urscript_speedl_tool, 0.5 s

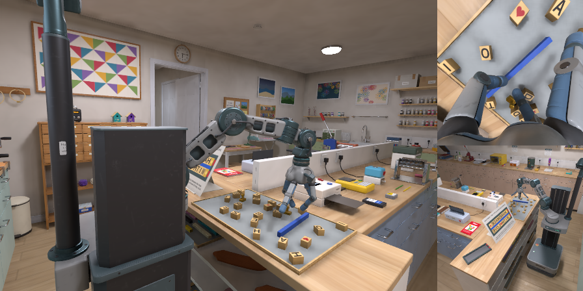R 317 327 807, 0 100 0, -71 0 71, 20, tips 0 -20 157, 124 0 138, 0 19 157, -124 0 138. Base. Camera 417, 0 13 99, 100 -3 0

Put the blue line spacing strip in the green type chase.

speedl(in_tool([0.024, -0.001, 0.068, 0.00, 0.00, 0.00]), a=5)
rq_move(224)
set_thumb([0.000, 0.000, 0.000])
set_index([0.000, 0.000, 0.000])
set_middle([0.000, 0.000, 0.000])
set_ring([0.000, 0.000, 0.000])
set_base([0.000, 0.000, 0.000])
